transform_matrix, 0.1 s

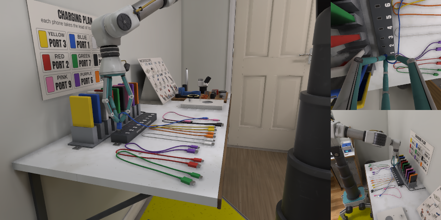R 580 -55 79, -8 4 -100, -79 61 9, 2, tips 0 -8 199, 6 6 200, -6 2 199. Base. Camera 214 562 286, 30 -92 -25, -95 -30 -2
matrix: -0.612 -0.787 -0.085 0.580 -0.791 0.610 0.043 -0.055 0.018 0.094 -0.995 0.079; gripper: 0.002; thumb: 0.000 -0.008 0.199; index: 0.006 0.006 0.200; middle: -0.006 0.002 0.199
base: 0.000 0.000 0.000

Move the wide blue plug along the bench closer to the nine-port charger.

matrix: -0.615 -0.780 -0.112 0.580 -0.787 0.616 0.035 -0.055 0.042 0.110 -0.993 0.076; gripper: 0.000; thumb: 0.000 -0.007 0.199; index: 0.006 0.005 0.200; middle: -0.004 0.001 0.198
